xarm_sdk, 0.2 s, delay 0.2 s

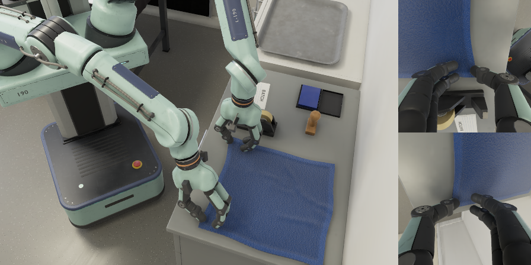R 817 171 183, 42 10 -90, 65 66 38, 22, tips 0 -22 176, 15 23 178, -15 23 178. L 626 366 176, 0 0 -100, -70 -71 0, 24, tips 0 23 176, 15 -23 178, -15 -23 178. Camera 1215 -55 1094, -56 28 -78, 44 90 0
right.set_servo_cartesian([816.7, 171.3, 182.9, 157.1, 12.3, 130.3])
right.set_gripper_position(126)
right.move_thumb(0.0, -22.1, 175.6)
right.move_index(15.2, 22.9, 178.2)
right.move_middle(-15.2, 22.9, 178.2)
left.set_servo_cartesian([626.3, 366.0, 175.7, -179.7, 0.0, -44.7])
left.set_gripper_position(136)
left.move_thumb(0.0, 23.5, 176.0)
left.move_index(15.2, -23.5, 177.8)
left.move_middle(-15.2, -23.4, 177.8)

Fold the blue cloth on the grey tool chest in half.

right.set_servo_cartesian([785.5, 144.5, 176.6, 167.5, 13.3, 132.7])
right.set_gripper_position(158)
right.move_thumb(0.0, -28.1, 177.6)
right.move_index(15.2, 23.3, 178.5)
right.move_middle(-15.2, 23.3, 178.5)
left.set_servo_cartesian([591.8, 336.2, 173.1, -180.0, 0.2, -44.8])
left.set_gripper_position(147)
left.move_thumb(0.0, 24.8, 176.5)
left.move_index(15.2, -23.5, 178.1)
left.move_middle(-15.2, -23.5, 178.1)
